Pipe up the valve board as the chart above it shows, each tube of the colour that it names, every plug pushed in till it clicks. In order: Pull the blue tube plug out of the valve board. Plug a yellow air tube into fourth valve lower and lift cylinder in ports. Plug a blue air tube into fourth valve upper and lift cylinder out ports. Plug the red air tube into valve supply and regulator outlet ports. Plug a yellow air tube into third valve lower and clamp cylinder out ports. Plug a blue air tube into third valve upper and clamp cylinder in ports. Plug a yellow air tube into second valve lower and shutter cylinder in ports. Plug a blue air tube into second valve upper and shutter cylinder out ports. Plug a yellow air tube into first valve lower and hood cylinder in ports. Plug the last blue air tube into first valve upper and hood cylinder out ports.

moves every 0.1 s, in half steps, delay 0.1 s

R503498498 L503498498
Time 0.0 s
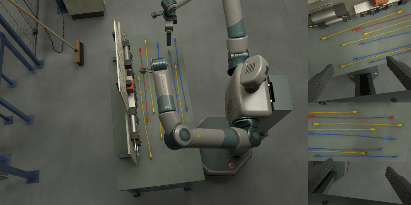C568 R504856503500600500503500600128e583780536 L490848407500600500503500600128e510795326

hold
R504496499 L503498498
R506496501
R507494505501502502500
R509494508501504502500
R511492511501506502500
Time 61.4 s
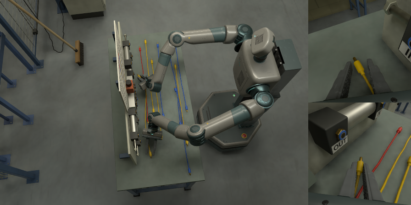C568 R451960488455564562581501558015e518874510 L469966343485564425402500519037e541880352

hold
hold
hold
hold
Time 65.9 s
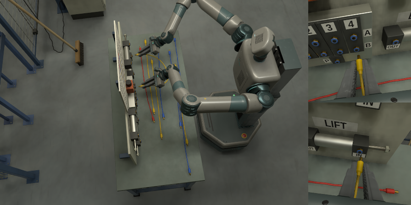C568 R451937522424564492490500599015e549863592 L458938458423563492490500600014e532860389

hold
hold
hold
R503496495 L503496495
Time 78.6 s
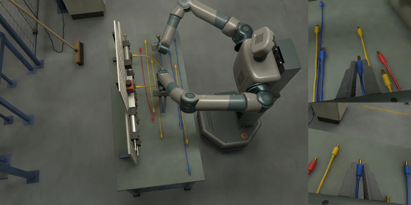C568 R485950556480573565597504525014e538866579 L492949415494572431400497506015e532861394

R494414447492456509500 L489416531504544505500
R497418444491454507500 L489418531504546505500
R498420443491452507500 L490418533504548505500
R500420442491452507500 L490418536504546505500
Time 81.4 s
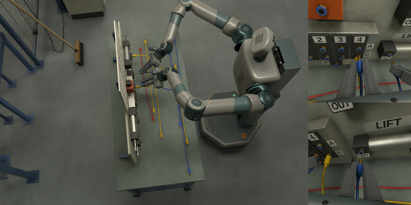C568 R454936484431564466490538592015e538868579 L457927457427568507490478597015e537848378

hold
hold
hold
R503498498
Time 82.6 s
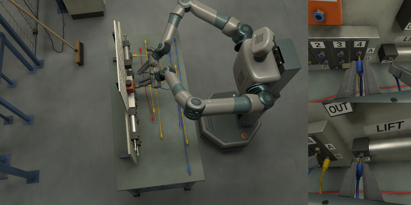C568 R450937483431564466490538592015e537868577 L453927457427568507490479597015e536849380

R485496497 L483498495
R488498497 L488498497
R492498496
L495496497500500503500
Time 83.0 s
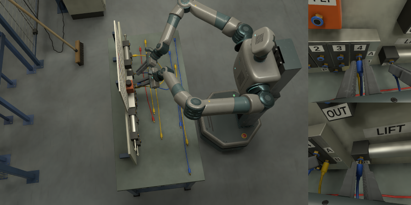C568 R448937483431564466490538592015e536868576 L451927457427568507490479597015e536850380

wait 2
L498496497
R499498498
R490498497 L489496496
R482498496e490496485 L481496495
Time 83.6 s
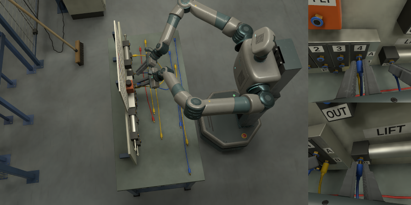C568 R448937483431564466490538592015e535868576 L451927456427568507490479597015e536850380

R475498497e487490477 L473496495
R475498497e488492479 L473496495
R478498497e490500485 L475496494
hold
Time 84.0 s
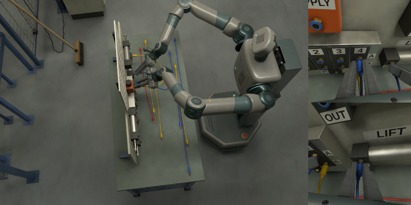C568 R446937483432565466490538592015e535866574 L449927456428569507490480597015e535851381

hold
hold
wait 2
R496498498 L495496497
R502498499 L500496497
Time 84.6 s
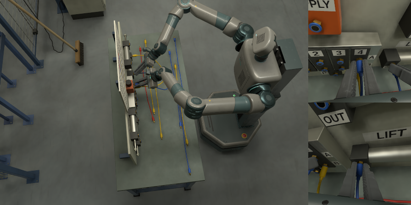C568 R445937482432565466490538592014e534866573 L448927456428569507490479597015e535851381

R503498500 L503496498
R503498500501502502510 L503496498500500503510
R502498499501502502509 L503496498500500503509
hold
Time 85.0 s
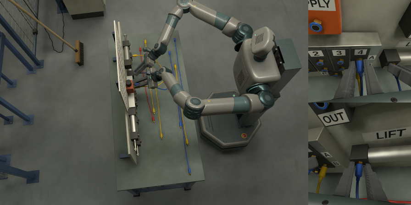C568 R444937483431565467491538592024e534867574 L448927456427568507490479597024e535851381

L504498499
R507494499 L508494497500500500500
R518484506 L525478496
R530472512 L546458494
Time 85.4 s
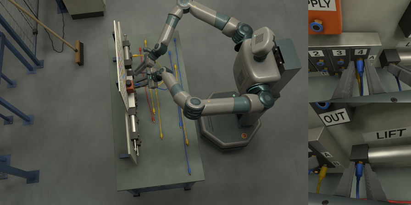C568 R445937483431564467491537592023e534867574 L449927456427568507490479597024e535851381

R541462516 L563438493500498500500
R545456518 L574426490500494500500
R548452518 L577420488499490498500
R547448521502502499500 L577420485499484498500
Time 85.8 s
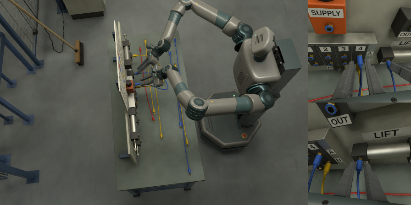C568 R451931486431564467491538592023e538864578 L458917455426567506489479597024e538844377

R551444523502504499500 L567434478496478498500e524438511
R555440525503506498500 L555454469496472498500e517450522
R558440528503506498500 L535484460495464497500
R556444532505508496500e533458525 L520508451495460497503
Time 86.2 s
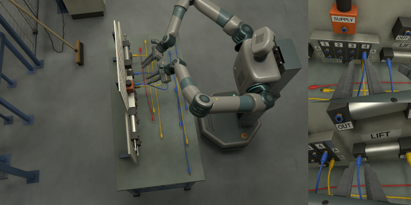C568 R460922490430565469493537593023e543860584 L469907452427568496477481595024e543833377

R555458544505512496500 L509528447493456495500
R552472556506516495500 L505536445493454495500
R552486566509518495500 L505538445495452497500
R552494576511520494500 L505536445493452498500
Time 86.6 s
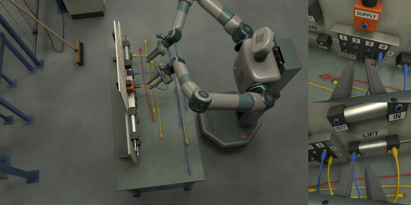C568 R469915499430567477502534594023e551854591 L470912442434570473450485585027e541834385

R552498579511522494500 L506536447493454498500
R552500579511522494500e535490528 L506538447493454498503
R552500579512522493500 L508538445495454497500
R552500579512522493500 L506536447495454497500
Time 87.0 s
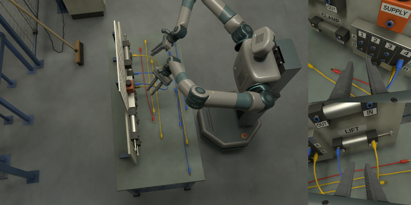C568 R476915511430570488513529595023e556853595 L471918435443569456431489572030e539837390

R553498580512524493500 L509538447495454497500
R553500580511524494503 L509538447493454498500
R553498580509524493500 L509538450493454498500
R553500580509522493500 L509536450493454498503
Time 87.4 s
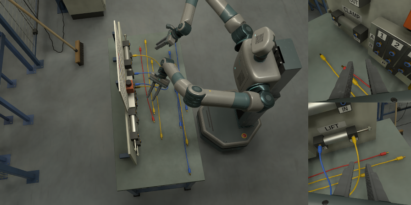C568 R485915525432573502526522594026e562853600 L472924426458569441414492551030e536844395

R553498580511522494500 L509538450495454497500
R553498580511522494500e536504523 L510538451495454497500
R553498578512524493500 L510542454495456497500
R553498578512524493500 L511548459493458498500
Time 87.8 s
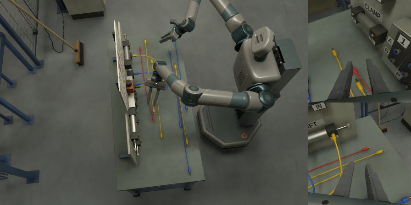C568 R493915539435575514538516591026e569854606 L473931418477567430404496527033e534852400

R555500579512524493500 L510562467495462497500
R553500580511522494500 L508574478496466498500
R554498582511524494500 L507588487496470498500
R552498576511522494500 L508590494496476498500
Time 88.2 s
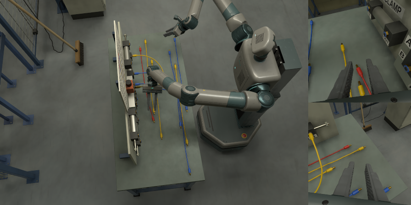C568 R502916552441576527550509586026e576856610 L474942413495566425400498505033e531864405

R539498553 L508566497497484500500
R521498527505508496500 L505536496
hold
hold
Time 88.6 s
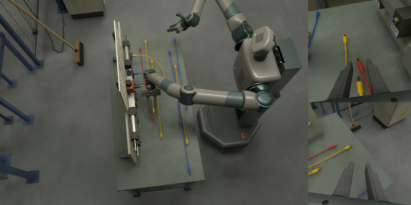C568 R507916561445576534557505582026e582859614 L474952413503564423400499495033e531876411

L502498499
hold
L503506490
L503524475
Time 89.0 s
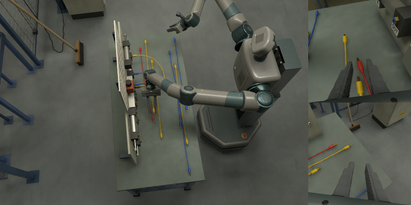C568 R507916561445576535558504582026e581859614 L474953412503564423400499496033e531876411

L505540461
L504546456500500497500
L503544462
L504538476
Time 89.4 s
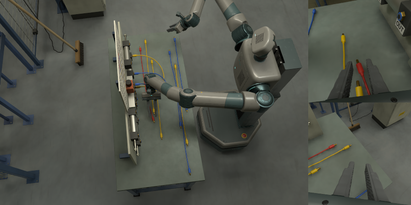C568 R507916561445576535558504582026e581859613 L474959407503564423400499495033e531879407

L503532488
L503528495
L503524498
L503514498
